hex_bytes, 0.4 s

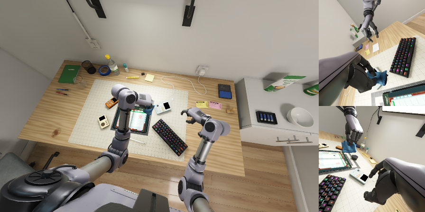R 169 677 186, -31 95 8, -46 -22 86, 25, tips 15 19 124, 23 74 125, 5 44 74, -11 40 66, -27 37 60. L -80 657 247, 0 100 0, -99 0 -11, 0, tips 15 -40 122, 21 -55 123, 5 -45 63, -12 -43 56, -28 -40 50. Base. Camera 870, 0 93 36, 100 0 0

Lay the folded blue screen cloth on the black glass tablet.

800800800800800800BDE800800800800800800800800800800800800800800800800800800800800800FFF80080080080080080080080080080080080080080080060CA2D8A5
